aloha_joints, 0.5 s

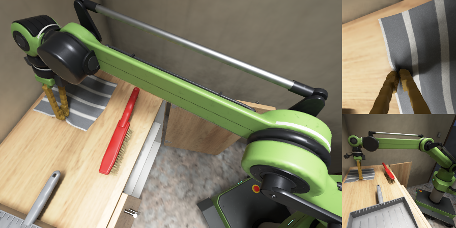R joints -36 63 93 19 92 -7, 796 660 820, -24 25 -94, 65 -68 -34, 2. Torso joints 43. Camera 428 497 1384, 36 -26 -90, -43 -90 9
[-0.635, 1.104, 1.620, 0.336, 1.603, -0.129, 0.02, 0.043]

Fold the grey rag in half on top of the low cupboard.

[-0.556, 1.166, 1.628, 0.631, 1.681, -0.187, 0.04, 0.043]
